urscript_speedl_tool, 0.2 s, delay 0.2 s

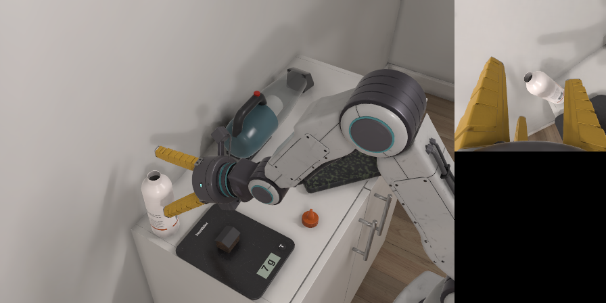R -148 770 671, -78 45 44, 63 45 64, 101. Camera 1768, -4 72 69, 100 5 0

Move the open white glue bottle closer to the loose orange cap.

speedl(in_tool([-0.028, 0.014, 0.121, 0.15, 0.25, 0.01]), a=5)
rq_move(0)
